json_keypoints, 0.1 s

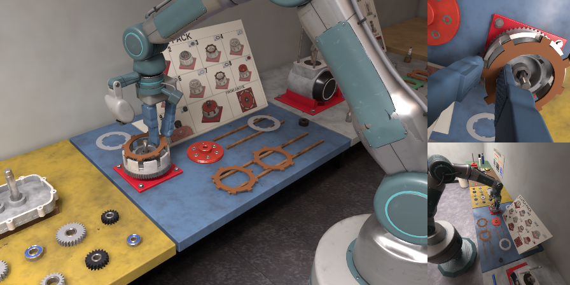R 615 84 88, 0 -3 -100, 7 100 -3, 21. Base. Camera -58 589 584, 59 -62 -52, -72 -69 1
{"arm": {"points": [615.8, 87.7, 208.3, 614.0, 64.2, 88.9, 616.8, 104.6, 87.8]}, "base": [0.0, 0.0, 0.000]}

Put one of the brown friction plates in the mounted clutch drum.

{"arm": {"points": [615.8, 87.8, 207.1, 614.3, 68.5, 87.6, 616.5, 100.6, 86.7]}, "base": [0.0, -0.1, 0.000]}
